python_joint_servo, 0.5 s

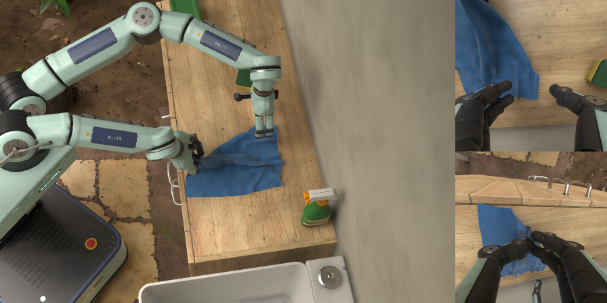R joints -68 81 -31 60 -121 -51 87, 477 460 898, 7 42 -91, -72 65 25, 0, tips 0 -6 173, 15 9 176, -15 8 176. L joints 69 58 70 65 -104 100 -85, 561 680 908, 0 0 -100, -70 71 0, 70, tips 0 47 176, 15 -46 178, -15 -45 178. Torso joints 528. Camera 1002 -119 2509, -25 36 -90, 81 59 1
right.servo_j([-1.188, 1.418, -0.546, 1.042, -2.114, -0.886, 1.523])
right.gripper.move(0.000)
right.move_thumb(0.000, -0.006, 0.173)
right.move_index(0.015, 0.009, 0.176)
right.move_middle(-0.015, 0.008, 0.176)
left.servo_j([1.209, 1.020, 1.215, 1.142, -1.813, 1.751, -1.487])
left.gripper.move(0.070)
left.move_thumb(0.000, 0.047, 0.176)
left.move_index(0.015, -0.046, 0.178)
left.move_middle(-0.015, -0.045, 0.178)
torso.move(0.528)

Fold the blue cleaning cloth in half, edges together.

right.servo_j([-1.188, 1.418, -0.546, 1.040, -2.114, -0.889, 1.525])
right.move_thumb(0.000, 0.014, 0.162)
right.move_index(0.015, -0.010, 0.167)
right.move_middle(-0.015, -0.009, 0.168)
left.servo_j([1.060, 1.077, 1.176, 1.032, -1.846, 1.778, -1.471])
left.gripper.move(0.088)
left.move_thumb(0.000, 0.056, 0.176)
left.move_index(0.015, -0.054, 0.178)
left.move_middle(-0.015, -0.055, 0.178)
